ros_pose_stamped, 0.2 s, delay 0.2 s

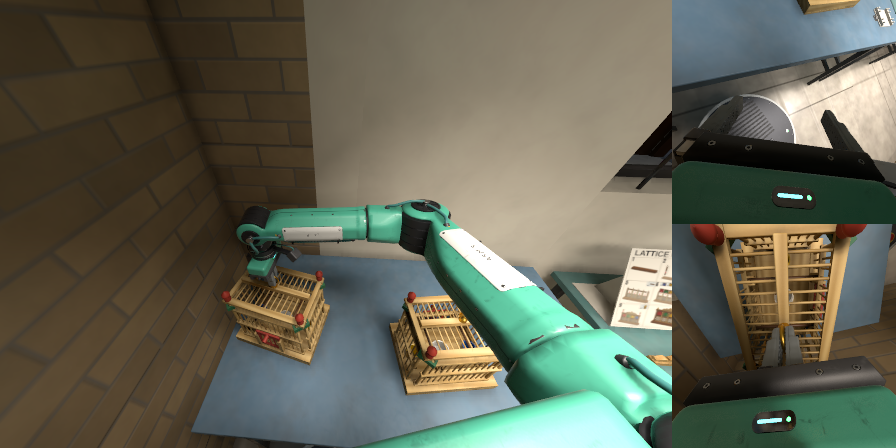R 553 97 268, 0 -1 -100, -94 33 0, 6. L 114 16 88, 30 -66 -69, -70 -64 32, 110. Base. Head -10 40. Camera 136 -14 811, 75 -13 -65, -17 -98 0
right_pose: {position: {x: 0.5532, y: 0.0969, z: 0.2680}, orientation: {x: 0.577, y: -0.816, z: 0.004, w: 0.001}}
right_gripper: {position: 0.0056}
left_pose: {position: {x: 0.1137, y: 0.0156, z: 0.0875}, orientation: {x: 0.863, y: -0.313, z: 0.275, w: 0.285}}
left_gripper: {position: 0.1100}
base: {forward: 0.0000, left: 0.0000, turn_left: 0.000}
head: {pan: -0.176, tilt: 0.700}

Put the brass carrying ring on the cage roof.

right_pose: {position: {x: 0.5538, y: 0.0970, z: 0.2659}, orientation: {x: 0.170, y: -0.985, z: -0.002, w: -0.003}}
right_gripper: {position: 0.0000}
left_pose: {position: {x: 0.1137, y: 0.0157, z: 0.0876}, orientation: {x: 0.863, y: -0.313, z: 0.275, w: 0.285}}
base: {forward: -0.0001, left: 0.0000, turn_left: 0.000}
